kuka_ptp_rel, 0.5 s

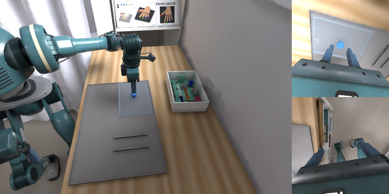R joints 88 5 -78 89 -92 102 -96, 413 54 92, 0 0 -100, 0 -100 0, 110. L joints -51 64 73 121 85 -114 76, 236 507 78, 0 0 -100, 94 -35 0, 42. Torso joints 268. Base. Camera 737 307 565, -62 33 -72, 46 89 1

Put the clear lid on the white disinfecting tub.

L: PTP_REL {A1 -1.17, A2 -2.55, A3 -5.83, A4 0.73, A5 -4.29, A6 5.89, A7 -1.18}
